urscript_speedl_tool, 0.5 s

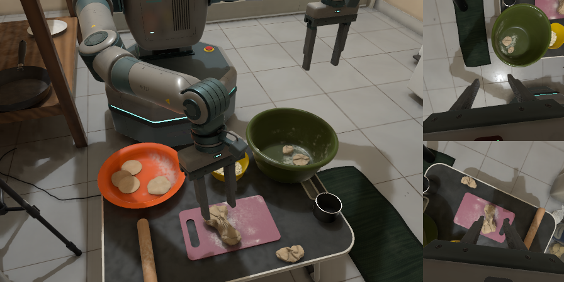R 19 597 430, 11 97 -19, -86 0 -51, 56. L 318 464 837, 2 100 -7, -95 0 -30, 82. Camera 964, 0 68 73, 100 -1 0

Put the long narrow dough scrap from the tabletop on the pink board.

speedl(in_tool([-0.014, 0.215, -0.093, 0.00, 0.00, 0.00]), a=5) # right
rq_move(144) # right
speedl(in_tool([0.186, 0.127, 0.072, 0.03, 0.24, -0.10]), a=5) # left
rq_move(91) # left
